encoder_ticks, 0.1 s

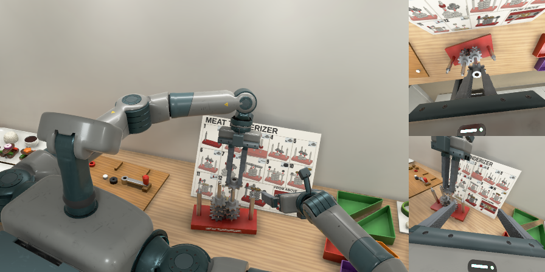R joints 96 77 -100 128 -113 31 -155, 608 -273 228, 65 53 -54, 63 -78 0, 128. L joints 93 -1 -87 57 -70 99 -104, 625 -92 193, -33 -10 -94, 27 -96 0, 25. Torso joints 738. Base. Camera -460 -565 1169, 73 39 -57, 49 -87 2
3137,2920,905,3505,760,2396,284,128,3102,2039,1060,2691,1251,3177,859,25,738,0,0,2048

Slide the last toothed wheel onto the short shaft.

3136,2920,905,3505,760,2396,284,128,3099,2039,1058,2692,1249,3174,859,0,738,0,0,2048
